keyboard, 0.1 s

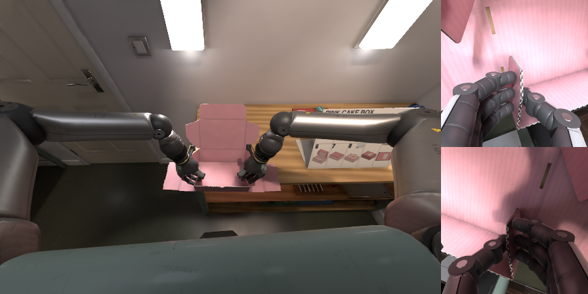R 114 619 276, -23 97 -10, 92 25 29, 2, tips 0 -14 145, 23 7 146, 0 6 146, -23 6 146. L -108 620 272, 24 97 -10, 93 -25 -25, 2, tips 0 13 145, 23 -7 146, 0 -7 146, -23 -6 146. Base. Head -4 54. Camera 1502, 0 81 59, 100 0 0

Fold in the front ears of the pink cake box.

R> d3 s1 e4 z7 thumb 0 -5 0 index 0 5 0 middle 0 5 0 ring 0 4 1 L> a2 i1 q4 z7 thumb 0 4 0 index 0 -4 0 middle 0 -5 0 ring 0 -5 0
